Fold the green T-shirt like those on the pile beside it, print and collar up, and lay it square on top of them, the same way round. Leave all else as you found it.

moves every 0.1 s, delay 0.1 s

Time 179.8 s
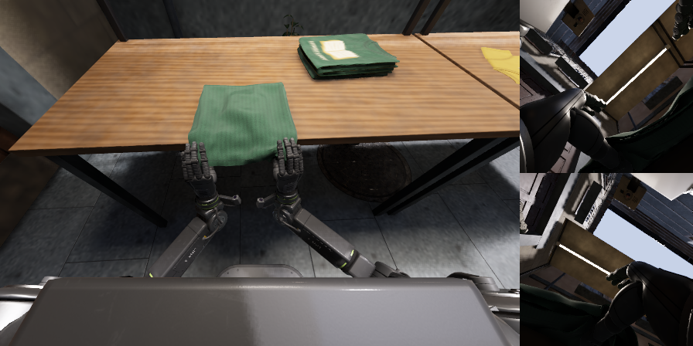C556 R511579324476453585513412455081t513490603i518589604m503589605r489590602l476588586e576619249 L465579321493453588496588547081t512510603i518411604m503411605r489410603l477413586e424619232 E500556

R505495511495500499500e509496508 L493495510495500500500e490497506
R504495510495500499500e510495509 L493496510495500500500
R504497507 L495497507496500500500
R502498504498500499500
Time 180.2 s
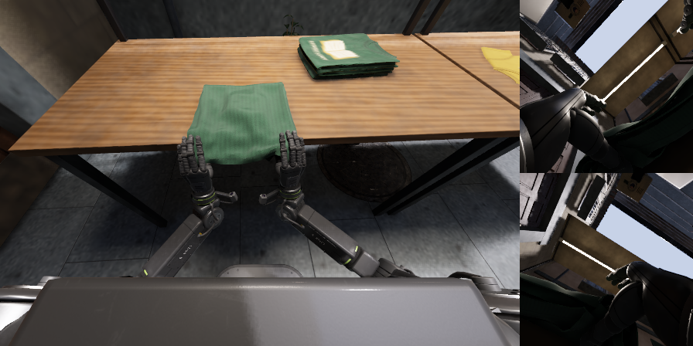C556 R512577327476457587512410459081t513490603i518589604m503589605r489590602l476588586e578617251 L463578324493457590496590543081t512510603i518411604m503411605r489410603l477413586e421618233 E500556

hold
hold
hold
hold
hold
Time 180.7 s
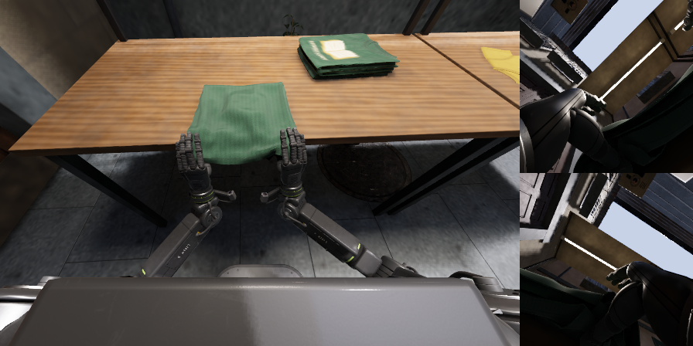C556 R513577329475459588511409461081t513490603i518589604m503589605r489590603l476588586e579617252 L462577325493459591496591541081t512510603i518411604m503411605r489410603l477413586e421618234 E500556

hold
R501499500
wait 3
R500500499
R500501498t500502501i500498501m500497500r500497500l500498501 Lt500498501i500502501m500503500r500503500l500501501
R499502498499500500500 L500501499499500499500
R499503497498500499500t500505501i500496501m500495500r500496500l500497502 L501502499498500499500t500495501i500504501m500505500r500505499l500503501
R499504497t500507502i500499500m500501500r500495500l500496502 L501503498t500489503m500501501r500505499l500503502
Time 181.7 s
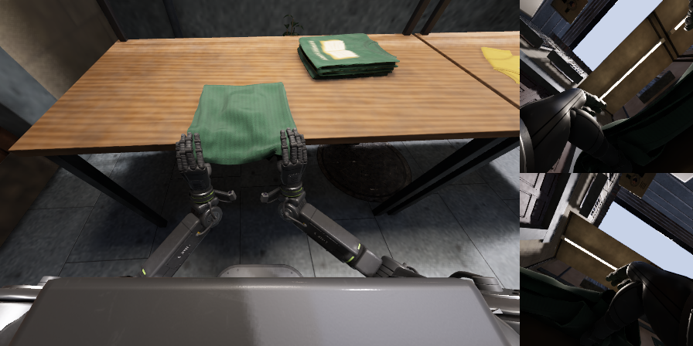C556 R513578328475459588511409461081t513491604i518587605m503587605r489587603l476586587e579617252 L462578325493459591497591540081t512509604i518413605m503413605r489412603l477414587e421618233 E500556

R499504497498500499500t500514502i500496501m500499500 L501503498498500500500t500498500m500502500r500500499l500499500
R499504497498500499500t500503500i500496500m500496500l500499500 L501504497498500500500t500498500i500504500m500504500r500503500l500501501
R498504497498500500500t500500499i500495500r500496500l501500500 L501504497498500500500t500500499i500505500r500505500l500502501
R498504497498500500500t499498499m500495500l500497502 L501504497498500500500t500497500m500505500l500504502
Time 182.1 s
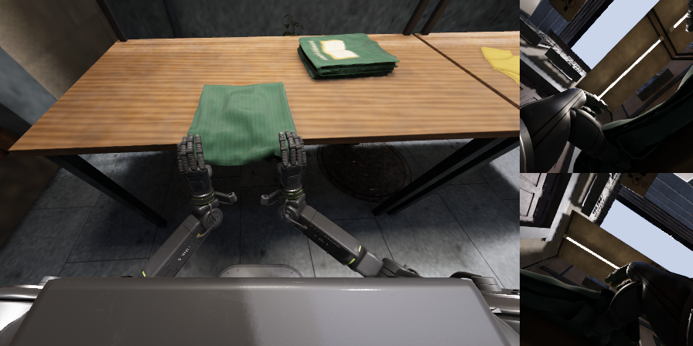C556 R512579328475462589510408463070t513501606i518582606m503584605r489583603l476583588e580617251 L462579325493462592497592538074t513504605i518418606m503417605r489416602l477416588e421618232 E500556

R498504497498500500500t499502500i500497500m500495500r500496500l500494503 L501504497498500500500t500495500i500504500m500505500r500506500l500504502
R499504497498500499500t500504500i500496500m500495500r500496500 L501504497498500500500i500504500m500505500
R499504496498500499500i500496500m500495500r500496500 L501504497497500500500t500496500i500504500m500505500r500506500l500504502
R499504496498500499500i500496500m500495500r500496500l501497501 L501504497t500496500i500504500m500505500l500504502
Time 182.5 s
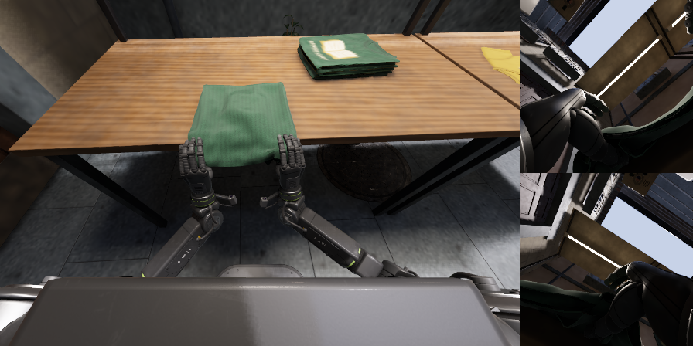C556 R512580327475464590510407465064t513501605i518577606m503578605r489578603l476578591e579617250 L463580324493464593497593536064t513499605i518423606m503423605r489423602l477420590e421618231 E500556

R499503497t500503500i500496500m500496500r500496500 L501503497t500496500i500503500l500504502
R499502498t500503500m500497500 L501502498499500500500t500499500i500500499m500501500r500502500l500504501
R499501499499500500500t499500500i500500499m500499500r500497500l500498500 Lt500492500i500504500m500502500r500504500l500506500
R500500499t500508500i500496500m500497500r500495500l500495500 Lt500499500i500501500m500501500r500500501l500501500
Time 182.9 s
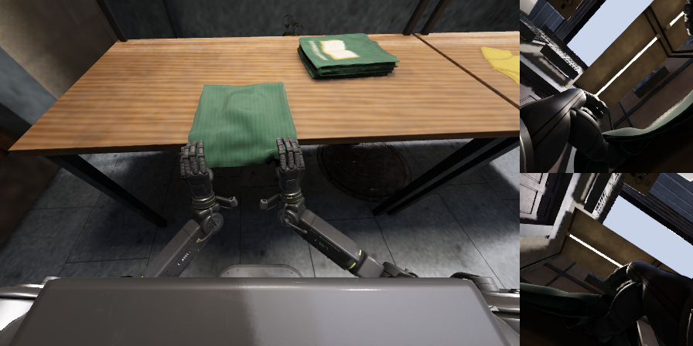C556 R512582327475465590509406467057t513504605i518573605m503574605r489574602l477576591e580617249 L463581324493466594497594534058t513496605i518426605m503426605r489427602l477426592e421618230 E500556

Rt500500499i501500500m500499500r500500499l500499500 Lt500494500i500504500m500502500r500503500l500502500
Rt500504500i500496500m500498500r500497500l500498500 Lt500501500i500499500m500499500r500498500l500499500
Rt500498500i500501500m500501500r500503500l500501500 Lm500499500l500498500
Rl500502500 Lm500499500
Rt500499500i500502500
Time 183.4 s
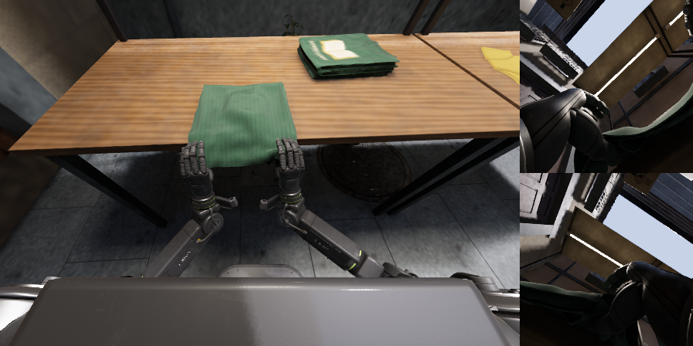C556 R512582327475466591509406467053t513506605i518571605m503572605r489572602l477572592e580617249 L463582324493466594497594534054t513493605i518428605m503427605r489428602l477426592e421618230 E500556

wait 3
R499500499t500502500i500498500m500498500r500497500l500497500 L500500500t500498500i500503500m500503500r500502500l500502500
R499501500t500503500i500497500m500499500r500493500l500494500 L500501501t500495500m500502500r500505500l500506500
R499502501t501513499i500492500m500496499l500494500 L500502501t500499500i500502500m500502500r500502500l500502500
R499502501t500504500i500495500m500496500r500497500l500497500 L500503501499500499500t500496500i500505500m500505500r500505500l500504500
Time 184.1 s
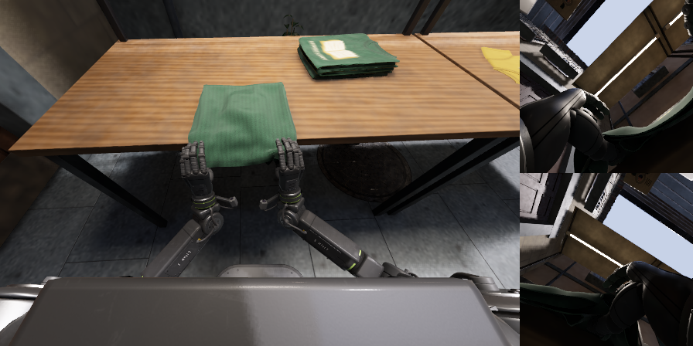C556 R511582327475466591509406467051t513507605i518570605m503572605r489569602l477570592e580617249 L463582324493466594497594534050t513491605i518430605m503429605r489430602l477429592e421618230 E500556

R499503501499500500500t500504500i500496500m500495500r500497500l500498500 L500503501t500496500i500505500r500504500l500503500
R500503501t500503500i500496500m500495500r500496500l500496500 L500503501i500505500m500505500r500505500l500504500
R500503501m500495500 L500503501499500500500t500496500i500505500m500505500r500505500l500504500
R500503501t500504500i500495500m500495500r500495500l500495500 L500503501t500496500i500505500m500505500r500505500l500504500
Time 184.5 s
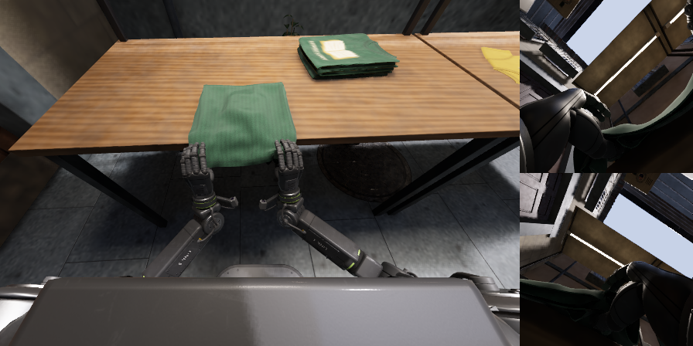C556 R511583327475467591509406468039t513514605i518564605m503566605r489565602l477566592e579617249 L463583324492467594498594533041t513488605i518435605m503434605r489435602l477433592e422618230 E500556

R500503501499500499500t500504500i500496500m500495500r500496500l500496500 L500503501t500496500i500505500m500505500r500505500l500504500
R499503500i500498500m500499500r500495500l500495500 L500503500t500496500i500505500m500505500r500505500l500504500
R500503500t501513497i500494499m500497499r500495500l500495500 L500503500t500495500i500504500m500505500r500504500l500504500
R500503500t500503500i500496500m500496500r500495500 L500503500499500500500t500495500i500505500m500505500r500505500l500505500
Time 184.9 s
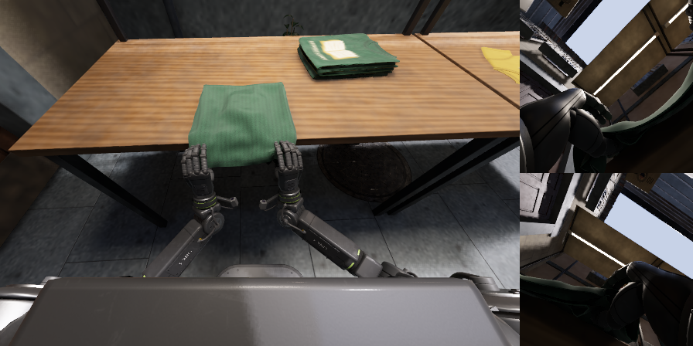C556 R511584328475468591509405469030t513518605i518560605m503561605r489559602l477561592e579617249 L463584325493467594498594533031t513484605i518441605m503440605r489441602l477438592e422618230 E500556

R500503501t500503500i500496500l500496500 L500503501t500494500i500504500m500505500l500505500
R499503501t499500501i500497500m500496500r500495500l500495500 L500503501t500494500i500505500m500505500r500505500l500505500
R499503501499500500500t499502500i500496500m500496500 L500503501t499494500i500504500m500505500l500505500
R500503501t500503500i500496500m500496500r500495500l500495500 L500503501499500500500t499494500i500505500m500505500r500505500l500506500
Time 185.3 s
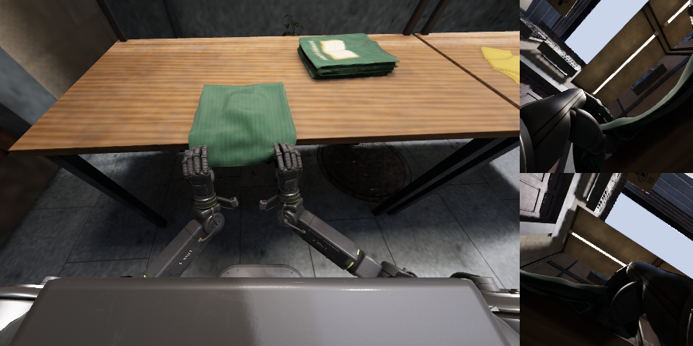C556 R511585328474468591508405469020t513523604i518555605m504557605r489554602l477556592e579617249 L463585325493468594498595532019t513478605i517446605m503446605r489446602l476443592e422618230 E500556

R500503501t500504500i500496500m500496500 L500503501t500494500i500504500m500504500
Ri500496500m500496500 Lt501490497i500505499m500503499r500507500l501506500
Rt500504500m500496500 Lt502480492i500511496m500506497r500507500l501506500
Rt500505499m500499500r500497500l500497500 Lt502478490i499512495m500507497r500506500l500506500
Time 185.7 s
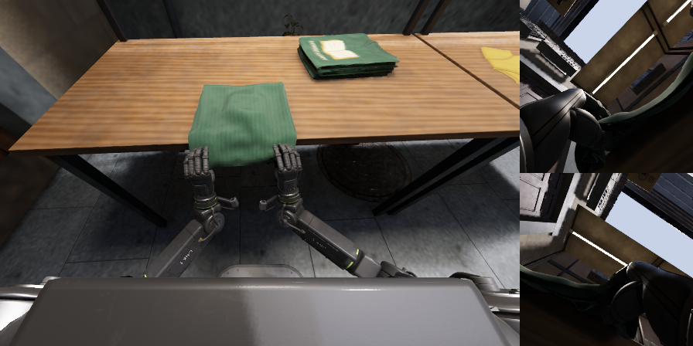C556 R511586329474469591508405470012t513527604i518550605m504552605r489550602l477552592e579617249 L463586326493469595498595531007t513470604i518451605m503450605r489451602l477450592e422618231 E500556

R500500499t501516494i500492497m500496498r500496500l500496500 Lt502480492i499512496
Rt503525488i499486494m500493497r500495500l500496500 L501500499t503476488i499514494m501508497
Rt503525488i499486494 Lt503475488
Lt504474487i500515493m501509496r501503499
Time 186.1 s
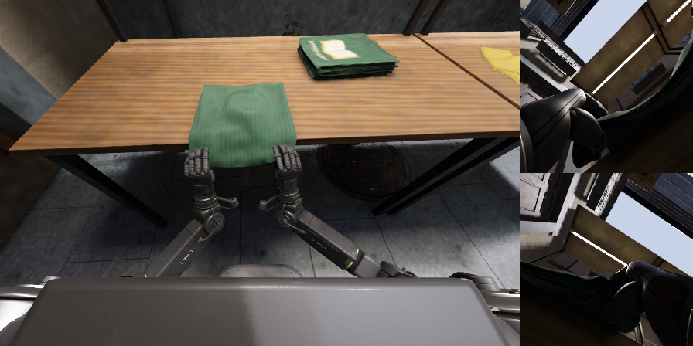C556 R511586329474469591508405470003t513533602i517548604m503549604r489547603l477548592e579617249 L463586326493469595498595531004t513468603i517452605m504451605r489454603l476455592e422618231 E500556

Rl500499500
Ri499485494m501493497r500497499l500498500 Li498515494l500501500
Rt503523488 Lr500504499
hold
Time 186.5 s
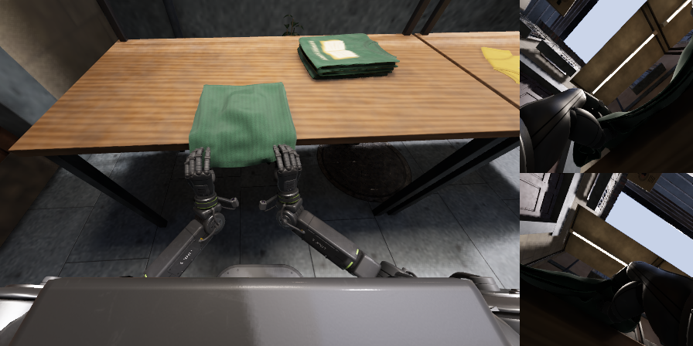C556 R511586329474469591508405470003t512534603i516548605m504549604r489547603l477546592e579617249 L463586326493469595498595531003t513468604i519452605m504451605r490454603l476455592e422618231 E500556

Lt503474487i499516493
hold
Rr501497499
Rt504524488 Lm500509496r501504499
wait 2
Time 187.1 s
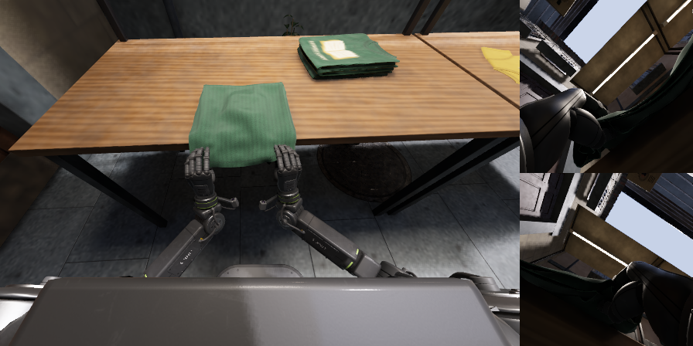C556 R511586329474469591508405470002t512534603i515548605m504549604r489546603l477545592e579617249 L463586326493469595498595531003t513468604i518453605m504451605r489455604l476456592e422618231 E500556

Ri502484493m500493497 Ll500501500
Rl500499500
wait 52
R500497500498500499500 L500497500498500500500
R500495501497500499500 L500495500497500500500
R500492501495501499500 L499492501495500500500
R500490502493501499500 L499490502493500500500
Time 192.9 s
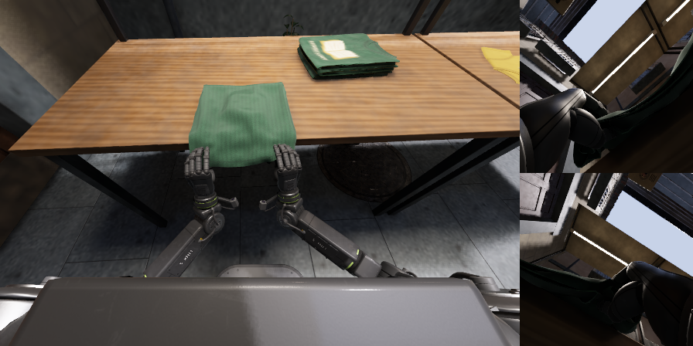C556 R511586329474470592508405471002t513534603i516548605m504549604r489546603l477544592e579617249 L463586326492470595498595530003t513468604i518453605m504451605r489455604l476457592e422618230 E500556

R499488503492501498500 L499488503492500500500
R499486504491500498500e497502490 L499486504491500499500
R499485505491500497500 L499485505491500499500e510502491
R499484505490500497500 L500484505490500499500
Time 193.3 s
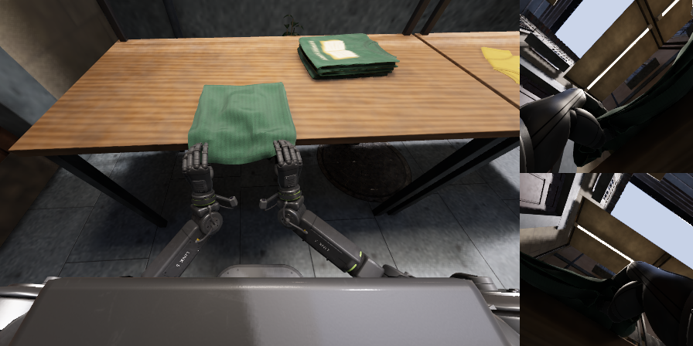C556 R511583330475478594506402479002t513534603i516548605m504549604r490545603l477544592e579618247 L463583327492478597498598522003t513468604i518453605m504452605r489455604l476457592e422618228 E500556

R499483506487500497500 L499482506487500499500
R499481507484500496500 L499481507484500499500
R498481508482500496500 L498481508482501499500e535507485
R498481508482500495500e452512472 L498481508482501499500t503473486e546507486
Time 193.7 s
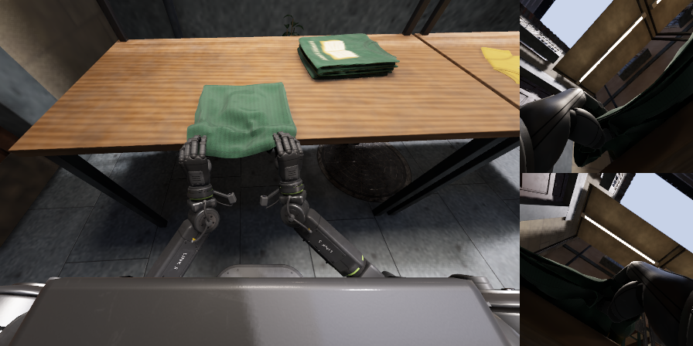C556 R510579333474491596502400492002t513534603i516548605m504549604r490545603l477544592e576619243 L462579330492491599499600509003t513468604i518453605m504452605r489455603l476457592e428620225 E500556

R498483507484500496500e441511472 L498482507483501499500m500509496e555506488
R499483506487500496500e449507482 L498482506486501499500e537504499
R499482505490499498500e477503502 L498483505489501499500e510503510
R499483505491499498500e510498524 L498485505490501500500e487502519
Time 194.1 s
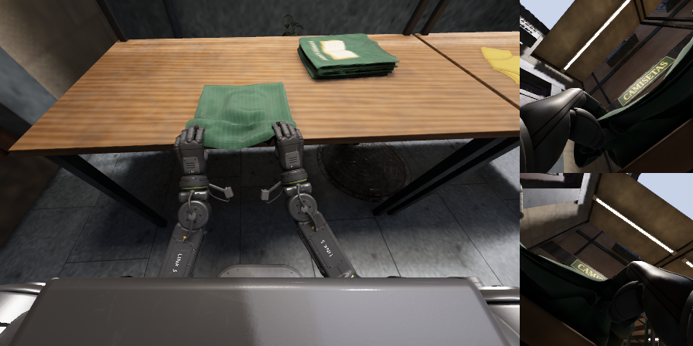C556 R509574336475511596498401511002t513534603i516548605m504549604r490545603l477544592e561623235 L461574333492510599501599490003t513468604i518453605m504452605r489455603l476457592e442622222 E500556

R498489504492499497500e525496531 L500490505491501500500e482501519
R498496503e522496524 Le487500513
R499499501496500498500
hold
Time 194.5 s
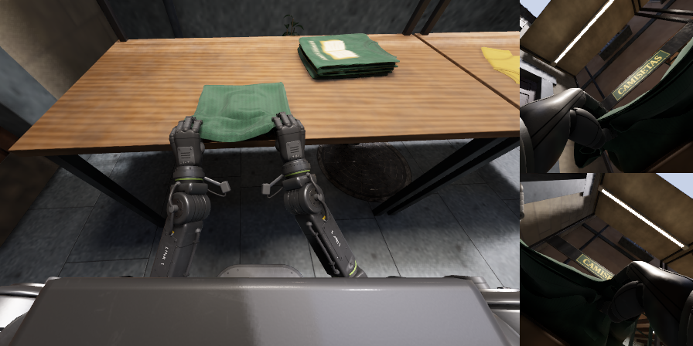C556 R509571337474519595495402519002t513534603i516548605m504549604r490545603l477544592e564622242 L461571334493520598501598480003t513468604i518453605m504452605r489455603l476457592e438622227 E500556

hold
hold
hold
hold
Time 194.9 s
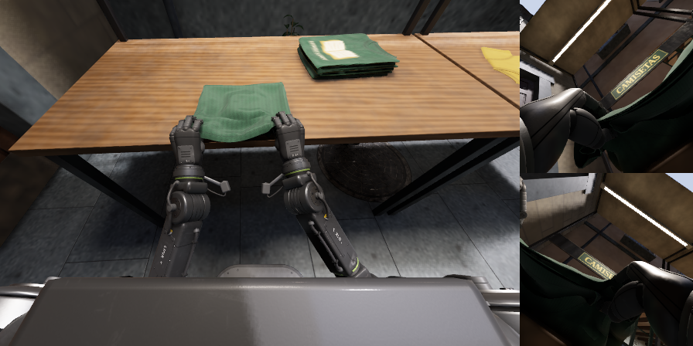C556 R509571337475521594494402521002t513534603i516548605m504549604r490545603l477544592e565622243 L461571334493521598501598479003t513468604i518453605m504452605r489455603l476457592e438622227 E500556

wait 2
R500500499 L500500499e503498497
Re495495492 Le507494493
Re491490485 Le513488487
Re486485479 Le521482483
Re481481475 Le528477480
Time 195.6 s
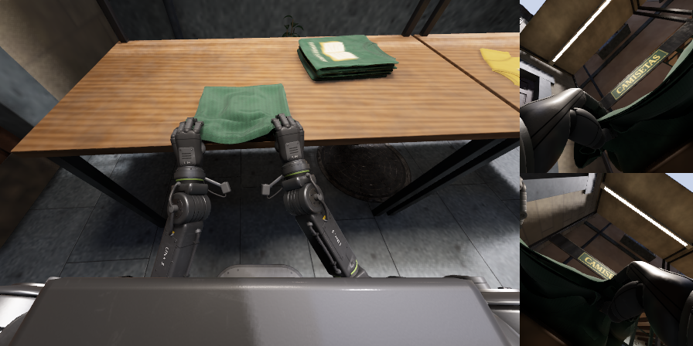C556 R509573337475521594494402520002t513534603i516548605m504549604r490545603l477544592e564623242 L461573334493521598501598479003t513468604i518453605m504452605r489455603l476457592e439623226 E500556

Re476480473 Le533475479
R500500499e473480473 Le530475482
Re473482476 Le517479488
Re479486483 L500499499e505485493
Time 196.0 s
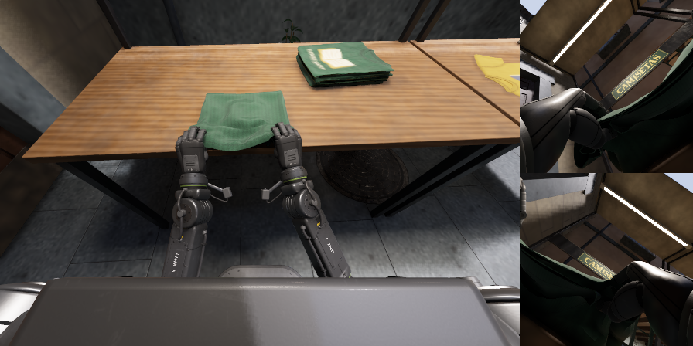C556 R509579337475521594495402520002t513534603i516548605m504549604r490545603l477544592e558624234 L461579335493520598501598480003t513468604i518453605m504452605r489455603l476457592e448622220 E500556

L500500499
hold
hold
hold
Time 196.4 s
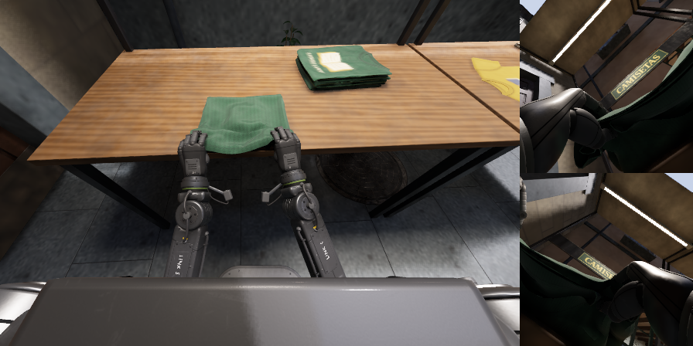C556 R509582337475521594494402520002t513534603i516548605m504549604r490545603l477544592e553623230 L461582334493521598501598479003t513468604i518453605m504452605r489455603l476457592e449621218 E500556

hold
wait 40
R499499499e523500512
Re548498527
Re568493542
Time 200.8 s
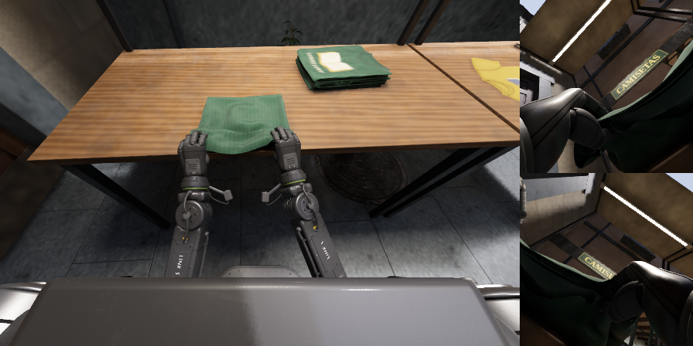C556 R509582337475521594494402521002t513534603i516548605m504549604r490545603l477544592e554623230 L461582334493521598501598479003t513468604i518453605m504452605r489455603l476457592e449621218 E500556

Re575485551
Re573477557
Re566469560
Re558463562
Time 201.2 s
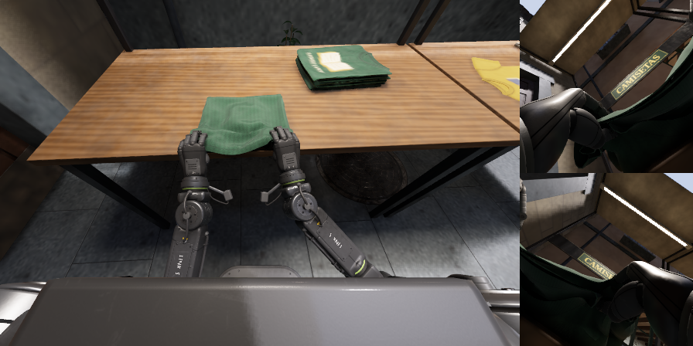C556 R508581337475521594495402520002t513534603i516548605m504549604r490545603l477544592e574620244 L461582334494521598501598479003t513468604i518453605m504452605r489455603l476457592e449621218 E500556

Re549457561
Re541454560
Re532451558
Re524449557
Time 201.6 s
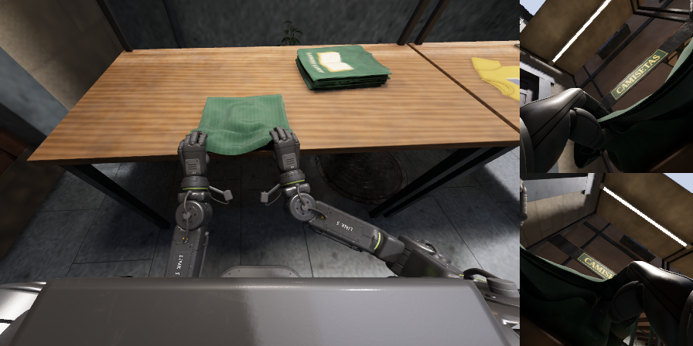C556 R508582337475521594495402520002t513534603i516548605m504549604r490545603l477544592e590608263 L461582334493521598501598479003t513468604i518453605m504452605r489455603l476457592e449621218 E500556

Re517447555
Re510446552
Re505450545
R501500500e501463532
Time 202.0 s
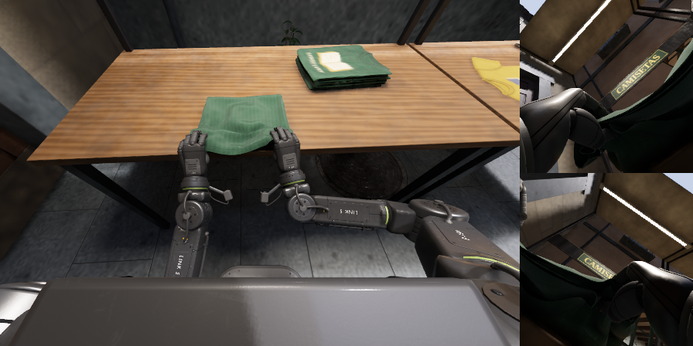C556 R509582337474521594495402520002t513534603i516548605m504549604r490545603l477544592e596593280 L461582334493521598501598479003t513468604i518453605m504452605r489455603l476457592e449621218 E500556

L500500500500501500500
hold
R500499499
hold
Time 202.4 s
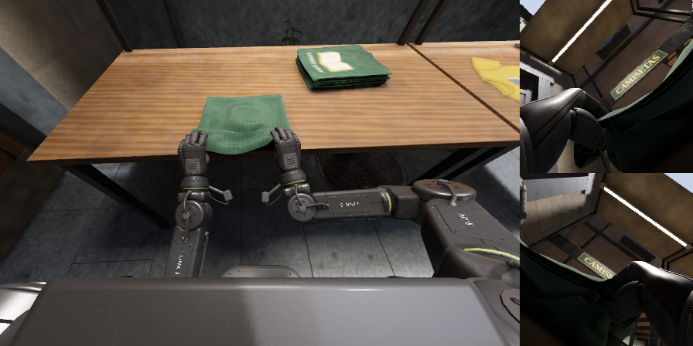C556 R509582337475521594495402520002t513534603i516548605m504549604r490545603l477544592e596583288 L461582334494521598501598479003t513468604i518453605m504452605r489455603l476457592e449621218 E500556

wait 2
Le497500501
L500499499e474501507
Le447499516
Le425495526
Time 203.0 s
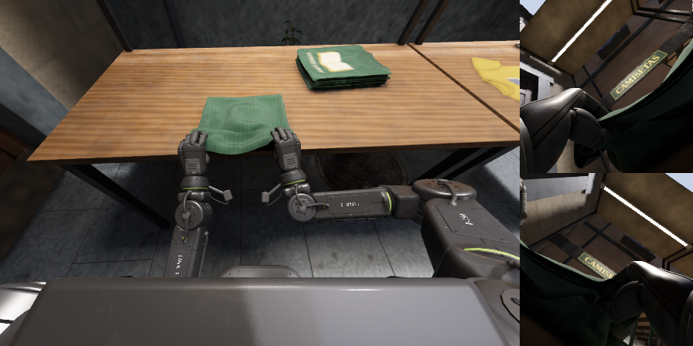C556 R509582337475521594495402520002t513534603i516548605m504549604r490545603l477544592e596583288 L461582335494521598501598479003t513468604i518453605m504452605r489455603l476457592e447621219 E500556

L499500499e416488535
Le416481542
Le422474547
Le429468551
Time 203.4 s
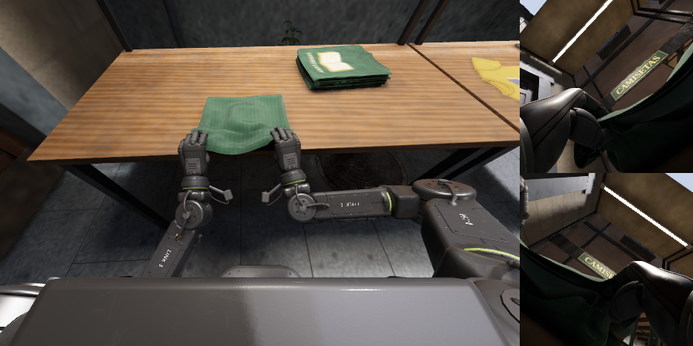C556 R509582337475521594494402521002t513534603i516548605m504549604r490545603l477544592e596583288 L462581334494520598501598480003t513468604i518453605m504452605r489456603l476457592e424619227 E500556

Le438463553
Le447459554
Le456457553
Le464456551
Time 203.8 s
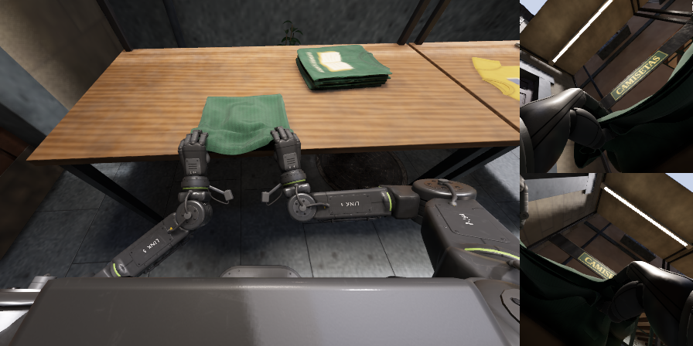C556 R509582337475521594494402521002t513534603i516548605m504549604r490545603l477544592e597583288 L462581334495520598502598480003t513468604i518453605m504452605r489456603l476457592e404609243 E500556

Le472456549
Le479458546
L498500499e487468534
Le492480521
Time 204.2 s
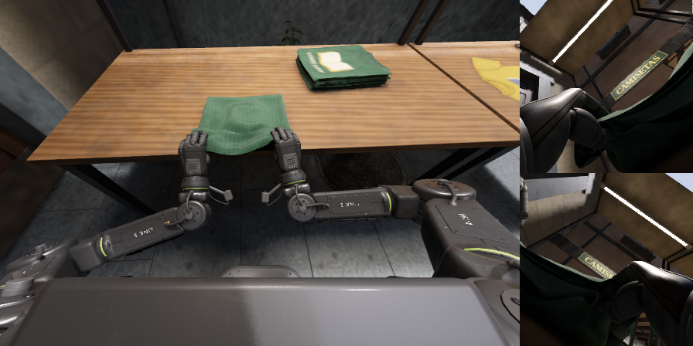C556 R509582337475521594494402520002t513534603i516548605m504549604r490545603l477544592e596583288 L462582334494520598501598480003t513468604i518453605m504452605r489456603l476457592e394596258 E500556

hold
hold
hold
hold
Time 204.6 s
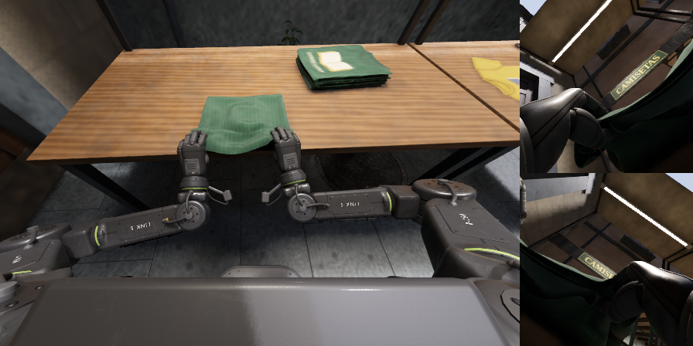C556 R509582337475521594494402521002t513534603i516548605m504549604r490545603l477544592e596583288 L461582334494521598501598479003t513468604i518453605m504452605r489456603l476457592e391590263 E500556

hold
R500498502498500500500 L500498502497500500500
R500496505496500499500e501500499 L500496505495500500500e501501500
R499493508493500498500e502499498 L500493508493500500500e501501500
R499491510492500498500e502499498 L499492510492500500500e501501500
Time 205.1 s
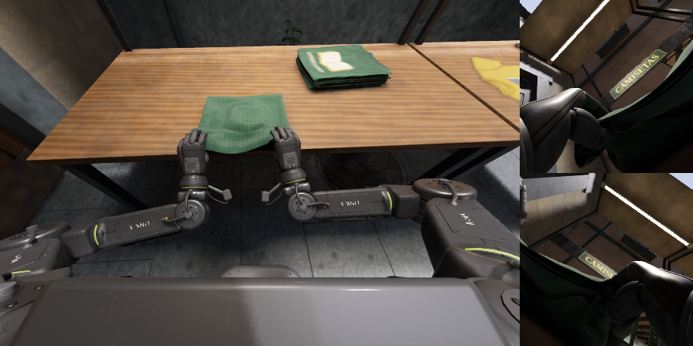C556 R509581338475523594494403522002t513534603i516548605m504549604r490545603l477544592e597583288 L461581335494523597501597477003t513468604i518453605m504452605r489456603l476457592e391590263 E500556

R499490512490500498500e501498500 L499490512490500500500e500496505
R499490513489500497500e500497502 L498490513489500499500e498491510
R498489514488500497500e499498502 L498489514487501499500e498487513
R497488514488500497500e497500503 L498488515487501499500e498486514
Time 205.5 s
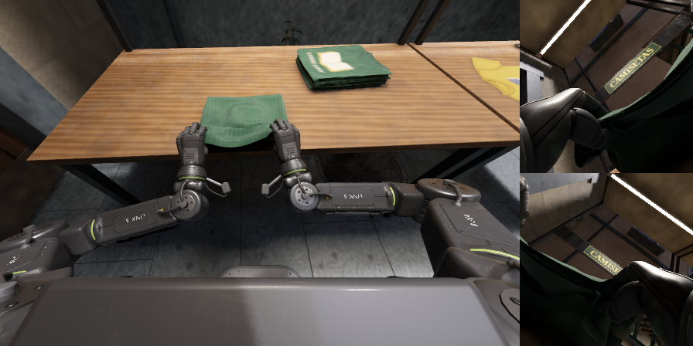C556 R509579342476532591492405531002t513534603i516548605m504548604r490545603l477544592e597583288 L461579339494532594502595468003t513468604i518453605m504452605r489456603l476457592e391590264 E500556

R497487515487500497500e495501503 L498487516486501500500
R497487515486500497500e493502504 L497486517485501500500
R497486516486500496500e491500507 L497486518485501500500
R496486516485500496500 L496486518484501499500
